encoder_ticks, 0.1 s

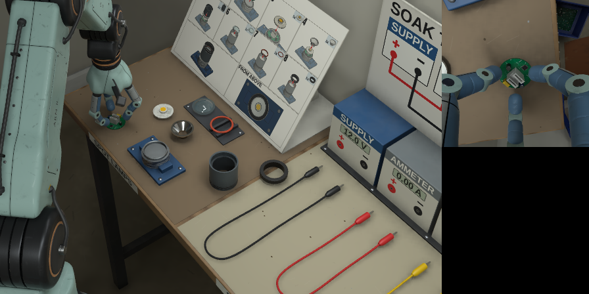R joints -2 37 96 0 39 -88, 512 19 30, 0 0 -100, -1 100 0, 36, tips 0 -26 146, 22 13 147, -22 13 147. Torso joints 269. Base. Camera -595 -373 1169, 67 9 -73, 14 -99 0
2025,2475,3137,2046,2486,1045,36,0,-26,146,22,13,147,-22,13,147,269,0,0,2048

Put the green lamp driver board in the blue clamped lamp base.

2026,2482,3138,2046,2477,1045,36,0,-26,146,22,13,147,-23,13,147,269,0,0,2048
